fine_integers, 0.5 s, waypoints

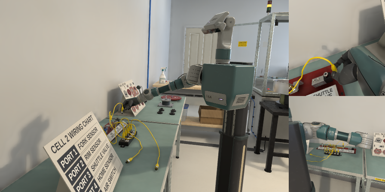R 240 -721 108, 74 17 -65, 22 -97 0, 2, tips 15 36 123, 17 60 125, 7 46 62, -10 43 56, -22 42 51. Base. Camera 1014 788 535, -53 -83 -18, -85 53 3
24040,-72134,10815,-27590,-3163,-12653,218,1528,3550,12333,1682,5971,12451,659,4565,6213,-995,4316,5574,-2195,4184,5112,0,0,0

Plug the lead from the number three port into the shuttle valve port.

24671,-72003,10949,-27554,-3088,-12516,0,1693,5042,11793,1792,4577,11936,657,4569,6208,-1006,4341,5550,-2141,4145,5112,6,4,-2
